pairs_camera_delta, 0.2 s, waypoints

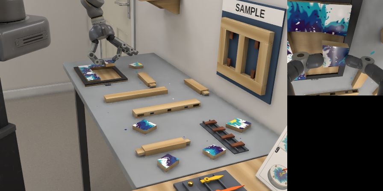R -157 -152 1559, 24 95 21, 91 -30 30, 36, tips 0 -32 158, 30 120 161, 0 27 161, -30 125 156. Base. Camera 1355, 0 -92 -40

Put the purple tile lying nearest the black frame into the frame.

position x=-3 y=+8 z=+5 rotation rx=-0.4 ry=+0.1 rz=-0.3 grip=-15 thumb thumb_x=+0 thumb_y=+5 thumb_z=-1 index index_x=+0 index_y=+5 index_z=-5 middle middle_x=+0 middle_y=-9 middle_z=-3 ring ring_x=+0 ring_y=-1 ring_z=+1 | base forward=+0 left=+0 turn_left=+0.0
